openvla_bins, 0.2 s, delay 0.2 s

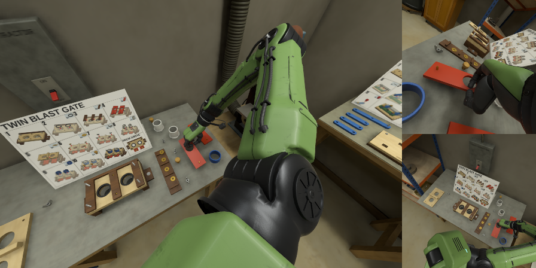R -41 58 680, -5 64 77, -88 33 -33, 0, tips 17 36 106, 19 54 108, 7 45 63, -10 43 56. Base. Head -49 52. Camera 601, 0 -62 -78

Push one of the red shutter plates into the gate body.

128 128 128 128 128 128 0 128 128 128 128 128 128 128 128 128 128 128 128 128 128 128 128 128
